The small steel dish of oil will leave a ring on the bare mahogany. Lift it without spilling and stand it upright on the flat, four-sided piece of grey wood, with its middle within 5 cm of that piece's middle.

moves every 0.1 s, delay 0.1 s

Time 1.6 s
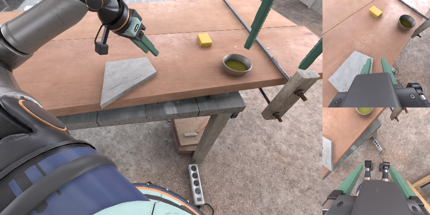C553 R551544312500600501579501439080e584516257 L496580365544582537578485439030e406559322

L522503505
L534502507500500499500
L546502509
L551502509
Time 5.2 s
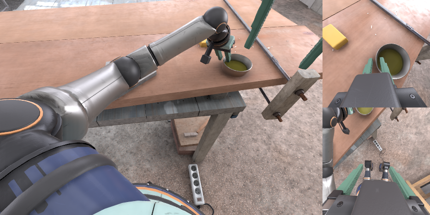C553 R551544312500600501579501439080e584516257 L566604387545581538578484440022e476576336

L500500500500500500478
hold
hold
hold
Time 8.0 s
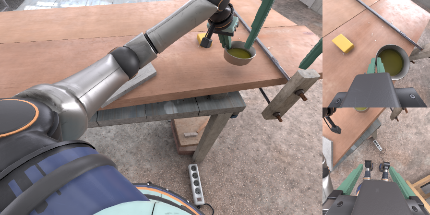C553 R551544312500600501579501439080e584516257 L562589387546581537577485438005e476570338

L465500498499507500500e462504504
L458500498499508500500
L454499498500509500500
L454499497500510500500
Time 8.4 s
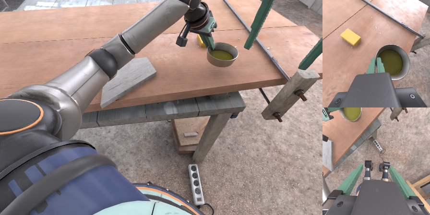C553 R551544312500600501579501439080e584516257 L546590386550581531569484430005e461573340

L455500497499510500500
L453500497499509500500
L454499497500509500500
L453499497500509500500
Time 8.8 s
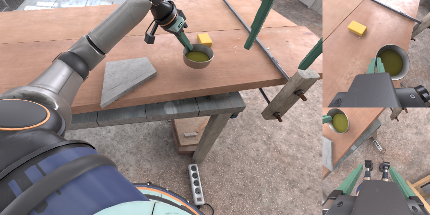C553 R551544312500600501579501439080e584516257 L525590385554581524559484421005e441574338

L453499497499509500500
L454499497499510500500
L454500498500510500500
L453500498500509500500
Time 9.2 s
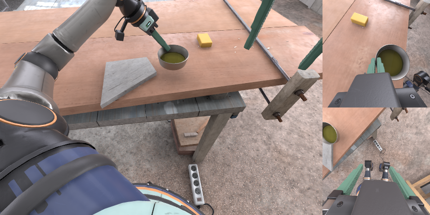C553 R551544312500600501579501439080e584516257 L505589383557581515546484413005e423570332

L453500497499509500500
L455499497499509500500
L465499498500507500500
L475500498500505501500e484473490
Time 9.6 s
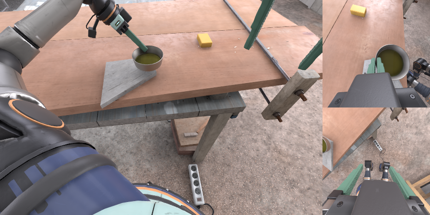C553 R551544312500600501579501439080e584516257 L485589382559580507534483408005e409561324

Re500501500 L480500498500504501500e488473492
L480499499500504500500
L477501498500505500500
L468504498500506500500
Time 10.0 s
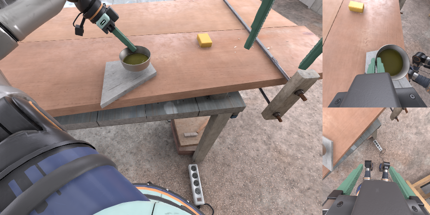C553 R551544312500600501579501439080e584516257 L476589382559581503528484405005e403552320

L469509498499506500500
L478515498499504501500
L488517499500502501500
L495517500
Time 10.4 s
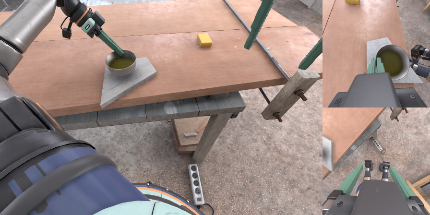C553 R551544312500600501579501439080e584516257 L465594381559581499521483404005e403562318

L499514500
L501509500
L501506500
hold
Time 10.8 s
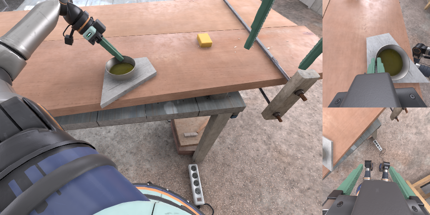C553 R551544312500600501579501439080e584516257 L464599381559581499521483404005e403566317

hold
hold
hold
hold
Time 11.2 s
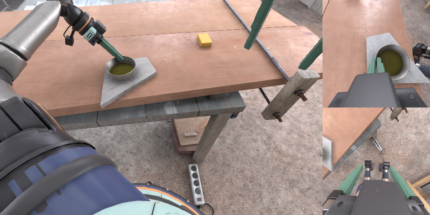C553 R551544312500600501579501439080e584516257 L464600381559581499521483404005e403566317

hold
L500502500
L500503500
L500500500
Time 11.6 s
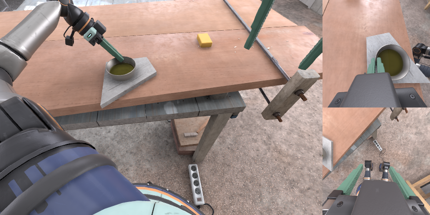C553 R551544312500600501579501439080e584516257 L464600381559581498521483404005e403566317

hold
hold
hold
hold
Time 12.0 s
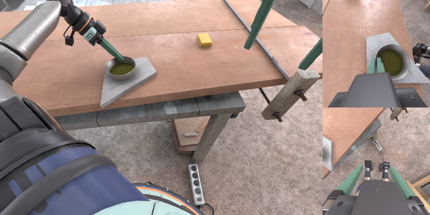C553 R551544312500600501579501439080e584516257 L464600381559581499521483404005e403566317

hold
L500500500500500500517
hold
hold
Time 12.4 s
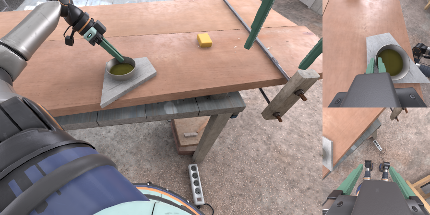C553 R551544312500600501579501439080e584516257 L464600381559581498521483404015e403566317

hold
L500500500500500500508
L498497500
L494493500
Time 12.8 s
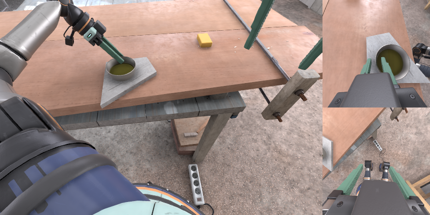C553 R551544312500600501579501439080e584516257 L464600381559581498521483404030e403566317

L489487500
L484480500500500500540
L480474500500500500540
L476470500500500500540
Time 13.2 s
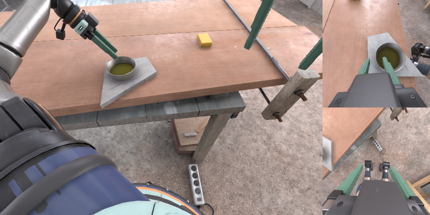C553 R551544312500600501579501439080e584516257 L458592381559581499521483404043e403565316

L476471499500500500533
L478473500
L483479500
L489486500
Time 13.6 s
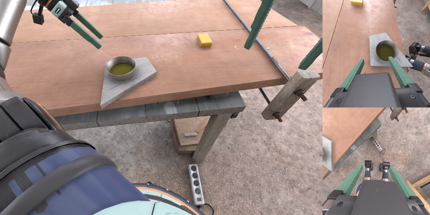C553 R551544312500600501579501439080e584516257 L448580381559581499521483404079e402562317

L494492500
hold
hold
L500500500
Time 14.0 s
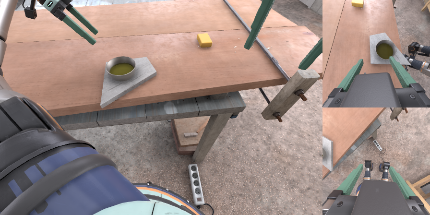C553 R551544312500600501579501439080e584516257 L446577381559581499521483404080e402560317

hold
hold
hold
hold
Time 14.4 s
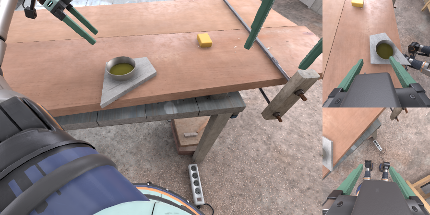C553 R551544312500600501579501439080e584516257 L446577381559581499521483404080e402559317

hold
hold
hold
hold
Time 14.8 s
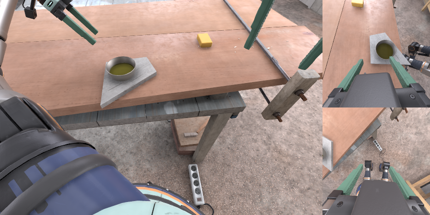C553 R551544312500600501579501439080e584516257 L446577381559581499521483404080e402559317

hold
hold
hold
hold
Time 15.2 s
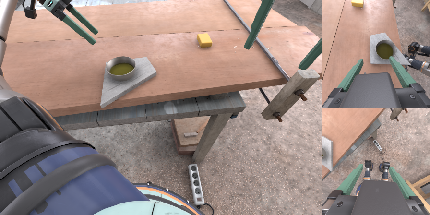C553 R551544312500600501579501439080e584516257 L446577381559581499521483404080e402559317

done
